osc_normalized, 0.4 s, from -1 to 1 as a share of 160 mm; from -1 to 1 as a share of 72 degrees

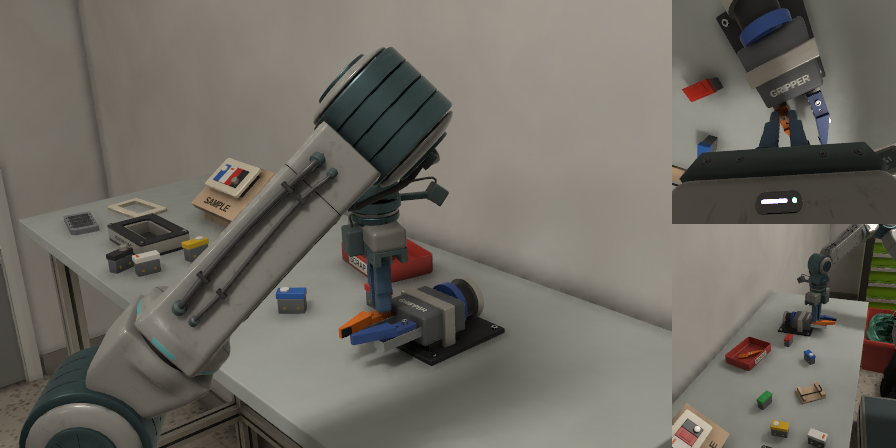R 526 95 77, 2 1 -100, -44 -90 -2, 13. Camera -204 -649 550, 63 71 -33, 73 -68 -7

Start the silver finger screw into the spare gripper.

[0.003, -0.002, -0.008, -0.004, -0.002, 0.249, 1.00]
